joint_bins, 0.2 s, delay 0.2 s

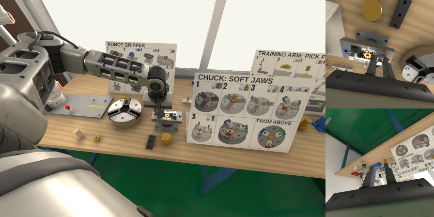R joints 108 117 -68 137 100 -89 21, 280 -411 331, 57 0 -82, 0 100 0, 26. L joints 91 53 -109 114 71 -73 88, 432 232 87, 19 8 -98, -38 92 0, 17. Torso joints 473. Base. Head 29 46. Camera 111 39 498, 61 34 -72, 48 -88 0

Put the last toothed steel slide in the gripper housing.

128 128 128 128 128 128 128 61 128 128 128 127 128 128 127 75 128 128 128 128 128 128
